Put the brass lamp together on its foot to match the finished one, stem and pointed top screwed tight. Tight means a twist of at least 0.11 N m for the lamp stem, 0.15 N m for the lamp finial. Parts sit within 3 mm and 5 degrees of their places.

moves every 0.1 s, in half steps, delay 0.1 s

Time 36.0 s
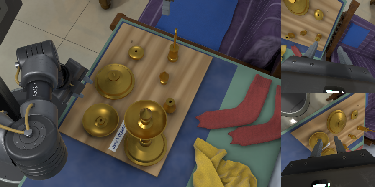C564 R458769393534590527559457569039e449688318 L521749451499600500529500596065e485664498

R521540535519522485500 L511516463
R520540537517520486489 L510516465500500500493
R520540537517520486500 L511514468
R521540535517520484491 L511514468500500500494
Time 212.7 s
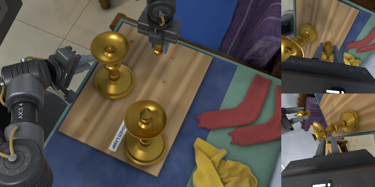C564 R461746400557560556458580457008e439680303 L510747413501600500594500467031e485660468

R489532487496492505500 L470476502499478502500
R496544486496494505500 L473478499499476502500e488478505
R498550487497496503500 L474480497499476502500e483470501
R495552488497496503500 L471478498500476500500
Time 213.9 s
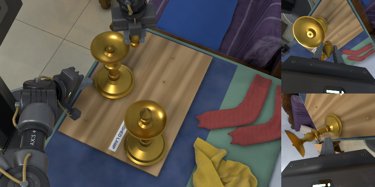C564 R459770397551567553453574452000e439706298 L493737413501600500599499513031e481651471

R508540521498514501500 L470496502499476502500
R512540522497514503500 L470496504499476502500
R513538518498512501500 L468496503500476500500
R512536516499512502500 L466496501500478500500e496492501
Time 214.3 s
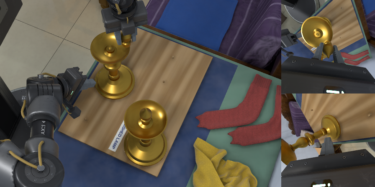C564 R461778401555569548448573455000e444711308 L487737413500600500596500529031e480650473

R512536516499512502500 L466498501502478501500
R513534518499510502500 L467500499502478501500
R515532519498510499500 L472502502500478500500
R514528517498508499500e511518532 L476504503500482500500
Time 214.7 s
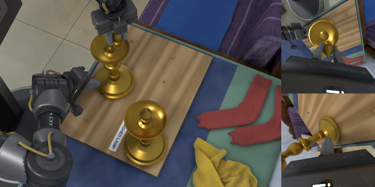C564 R464785405557570543444572459000e447716315 L481737413500600500590500543031e480649472

R511522513500508500500 L479506502499486502500
R509516511500506500500 L481504501499488502500
R508512509500504500500 L485502500500492500500
L492500500500494500500
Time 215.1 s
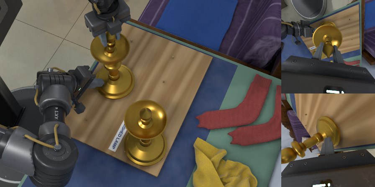C564 R466790408560570539442572461000e449720321 L476738413500600500584500554031e480650473

R502504501
hold
R500500500
hold
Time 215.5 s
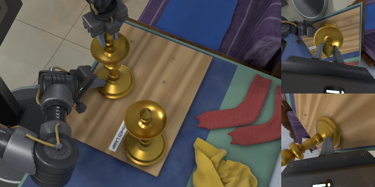C564 R467791408560570539441571462000e448721321 L476738413500600500583500555031e480650472

hold
R500502500
R500506500
R500510500
R500512500
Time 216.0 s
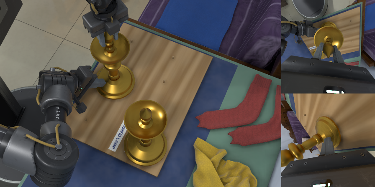C564 R467792408560570539441571462000e448722320 L476738413500600500583500555031e480650472

R500512500
R498512499
hold
hold
